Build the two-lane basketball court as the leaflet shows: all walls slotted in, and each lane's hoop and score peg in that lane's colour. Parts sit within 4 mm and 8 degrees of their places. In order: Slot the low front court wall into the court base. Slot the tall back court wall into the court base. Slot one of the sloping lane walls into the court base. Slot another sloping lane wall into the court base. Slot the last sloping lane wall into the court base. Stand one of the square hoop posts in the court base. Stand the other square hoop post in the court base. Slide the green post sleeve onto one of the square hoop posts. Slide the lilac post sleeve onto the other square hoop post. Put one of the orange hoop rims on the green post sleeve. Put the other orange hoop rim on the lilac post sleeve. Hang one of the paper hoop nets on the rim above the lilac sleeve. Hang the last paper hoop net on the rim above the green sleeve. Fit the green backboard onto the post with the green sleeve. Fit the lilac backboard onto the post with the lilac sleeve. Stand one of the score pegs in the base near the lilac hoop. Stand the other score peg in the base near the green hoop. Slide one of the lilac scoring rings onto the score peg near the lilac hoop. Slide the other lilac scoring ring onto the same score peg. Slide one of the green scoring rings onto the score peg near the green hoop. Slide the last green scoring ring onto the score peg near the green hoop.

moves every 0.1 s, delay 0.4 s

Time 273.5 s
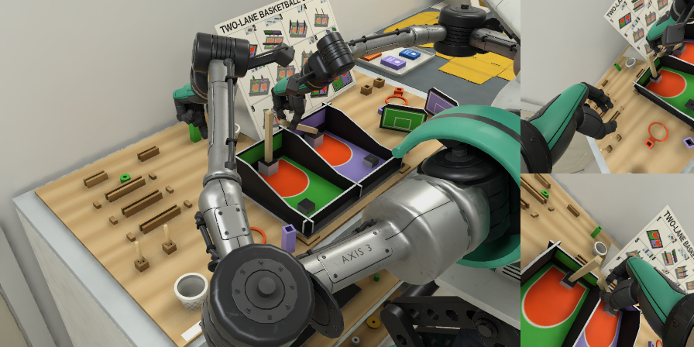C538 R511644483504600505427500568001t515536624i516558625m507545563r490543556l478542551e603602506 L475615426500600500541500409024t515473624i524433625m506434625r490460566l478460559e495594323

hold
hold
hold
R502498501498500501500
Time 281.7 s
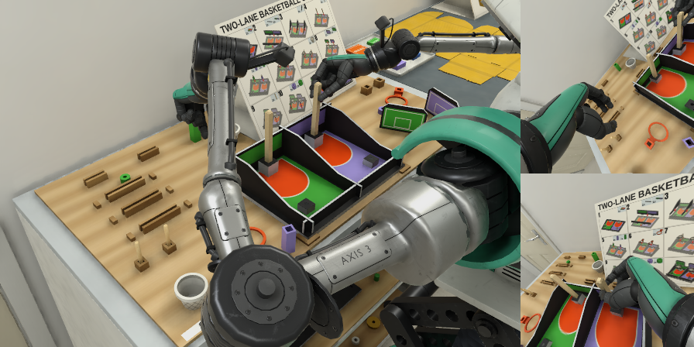C538 R528638501444559442429500570001t515536624i516558625m507545563r490543556l478542551e658612509 L476615426500600500541500409024t515473624i524433625m506434625r490460566l478460559e495595324

hold
hold
hold
hold
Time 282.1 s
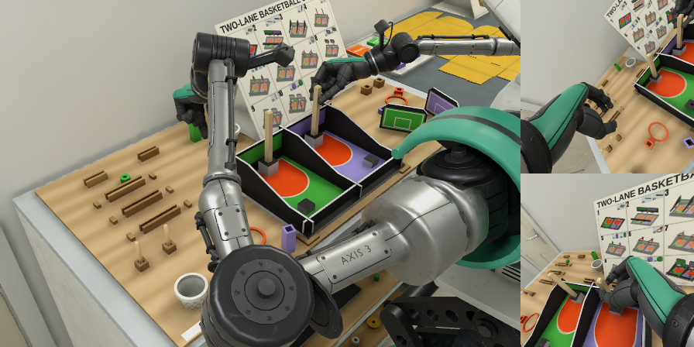C538 R528639501443559442429500570001t516536624i516558625m507545563r490543556l478542551e658613508 L476615426500600500541500409024t515473624i524433625m506434625r490460566l478460559e495595324

hold
Rt500504499i500496499
Rt499500500i500499500
Rt500499500i500501500
Rt500498500i500502500
Rt500498500i500502500
Rt500497500i499503500
Rt500491500i499509500m500499504r500499504l500499503
Rt500486500i500514500
Rt500487500i500513500m500499508r500498507l501498506
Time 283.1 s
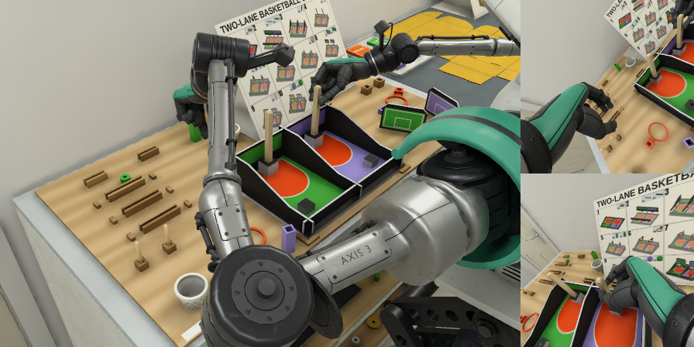C538 R528640501444559442429500570004t516533624i516560625m507545563r490543556l478542551e658613508 L475615426500600500541500409024t515473624i524433625m506434625r490460566l478460559e495595324

Rl501499504
Rm500500506r500501503l500500503
Rr500500502l500500502
Rm499500503r500500502
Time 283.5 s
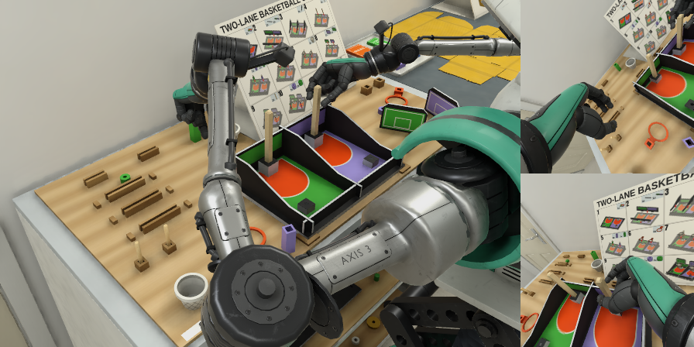C538 R528640501443559442429500570025t515519624i515575625m507543569r490541562l479540556e658613508 L476615426500600500541500409024t515473624i524433625m506434625r490460566l478460559e495595324

Rr500499502
Rm500500501l500500501
hold
hold
hold
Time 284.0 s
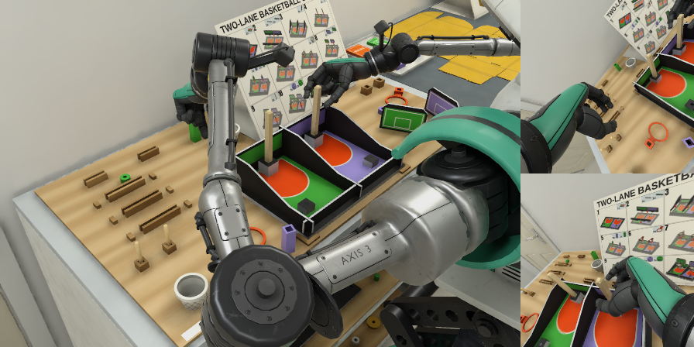C538 R528640501443559442429500570028t515517624i515576625m506543574r490540566l478540559e658613508 L475615426500600500541500409024t515473624i524433625m506434625r490460566l478460559e495595324

R501499499
hold
R500500500
hold
R500500500
R502498501
R504495504
R507492507
R510490510
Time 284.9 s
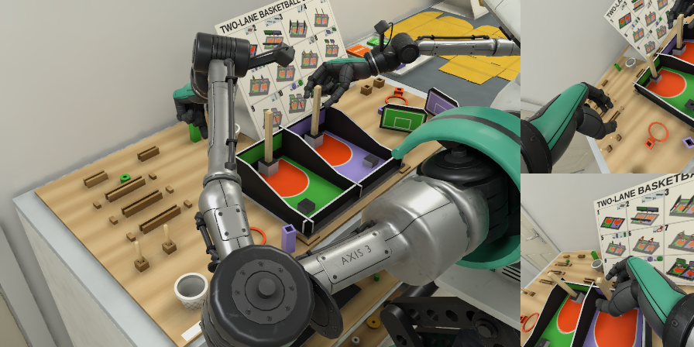C538 R528640501443559442429500570028t515517624i515576625m506544574r490540566l478540559e658613508 L476615426500600500541500409024t515473624i524433625m506434625r490460566l478460559e495595324

R513489513501498499500
R516489515502496498500
R518489516504493497500
R521490518506491496500
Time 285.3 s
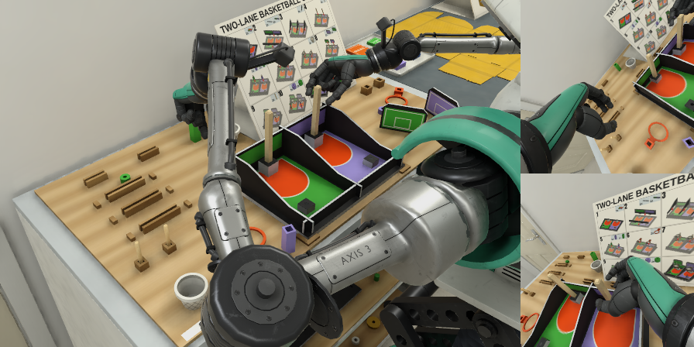C538 R530637503443559442429500570028t515517624i515576625m506544574r490540566l478540559e661611508 L475615426500600500541500409024t515473624i524433625m506434625r490460566l478460559e495595324

R522489518507490496500
R523490518507489495500
R523490517507488495500
R523490518507489495500
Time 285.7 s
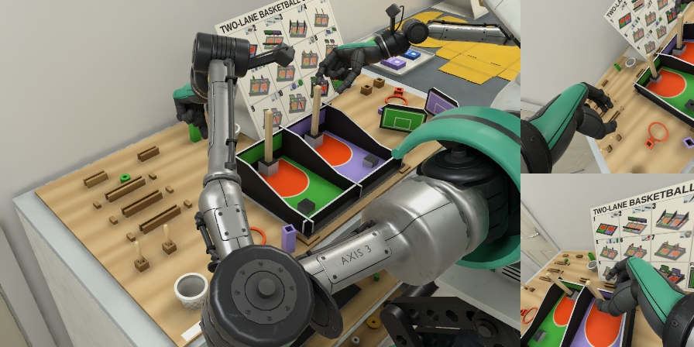C538 R538633510450563441424500565028t515517624i515576625m506544574r490540566l478540559e665608507 L476615426500600500541500409024t515473624i524433625m506434625r490460566l478460559e495595324

R520491516506491496500
R515494511504493497500
R509497506503495498500
hold
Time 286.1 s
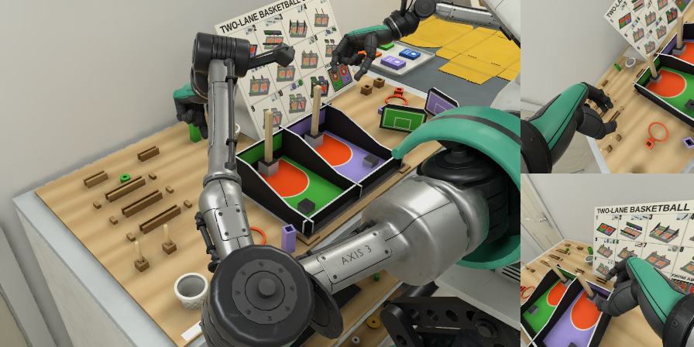C538 R549629519466573442413499550028t515517624i515576625m506544574r490540566l478540559e666605507 L476615426500600500541500409024t515473624i524433625m506434625r490460566l478460559e495595324

R500499501
hold
hold
hold
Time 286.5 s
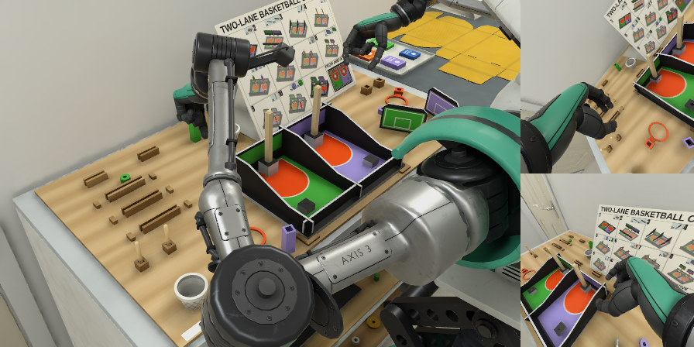C538 R554627522472577443410500543028t515517624i515576625m506544574r490540566l478540559e666605507 L476615426500600500541500409024t515473624i524433625m506434625r490460566l478460559e495595324

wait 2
Lt499504501i499494501m500504497
Lt499516502i497481502m499516486
Lt500529501i496472501m499523467
Lt500532498i495469497m499516462
Lt500524496i494479496m501506470
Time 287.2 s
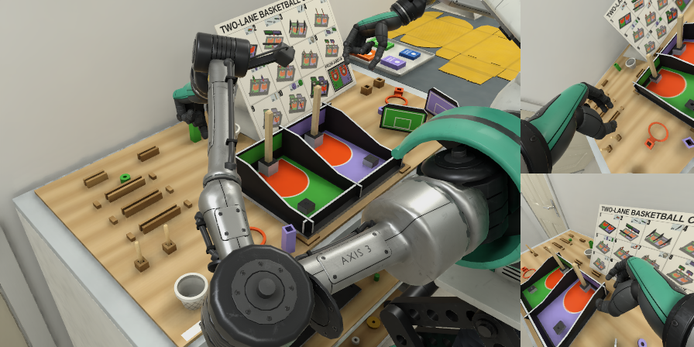C538 R554627522472577443410500543028t515517624i515576625m506544574r490540566l478540559e666605507 L476615426500600500541500409025t515474625i524432626m506435625r490460566l478460559e495595324

Lt500513497m501501484
Lm501502493
Lm500500495
L500500501t500492502i499503501m500499496
